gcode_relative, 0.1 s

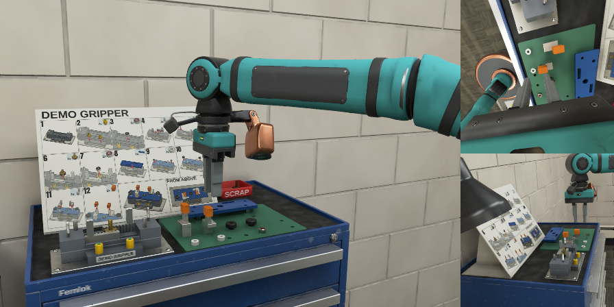R 521 158 108, 0 1 -100, 98 -18 -1, 27. Camera -133 594 323, 79 -58 -18, -59 -81 1

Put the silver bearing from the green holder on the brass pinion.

G91 G1 X-7.5 Y-20.7 Z-3.4
